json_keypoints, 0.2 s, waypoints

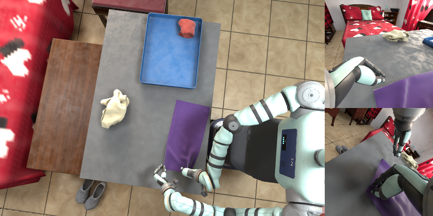R 457 176 813, 1 0 -100, 98 -18 1, 1, tips 12 26 104, 18 40 104, 3 41 105. L 586 160 875, -17 -67 -73, -97 0 22, 0, tips 12 -36 105, 18 -43 106, 3 -41 105. Base. Camera 607 -7 2034, 2 -12 -99, -99 -13 0
{"right": {"points": [456.5, 175.6, 932.8, 446.9, 177.7, 812.7, 467.9, 173.9, 812.9], "thumb": [12.0, 26.2, 104.0], "index": [18.2, 39.5, 104.5], "middle": [3.3, 40.7, 104.5]}, "left": {"points": [606.1, 239.6, 961.7, 576.1, 159.7, 876.8, 595.6, 159.7, 872.3], "thumb": [12.1, -36.3, 104.6], "index": [18.0, -43.1, 105.8], "middle": [3.4, -41.4, 104.8]}, "base": [0.0, 0.0, 0.000]}

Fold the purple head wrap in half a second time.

{"right": {"points": [456.5, 175.6, 930.4, 447.9, 177.6, 810.3, 467.6, 174.1, 810.5], "thumb": [13.6, 36.1, 101.4], "index": [16.8, 35.0, 102.4], "middle": [3.5, 39.2, 103.6]}, "left": {"points": [602.0, 244.3, 951.3, 565.3, 165.4, 866.3, 603.8, 165.4, 858.7], "thumb": [13.1, -19.3, 104.6], "index": [19.0, -58.1, 105.8], "middle": [3.4, -57.3, 105.8]}, "base": [0.1, 0.0, 0.000]}
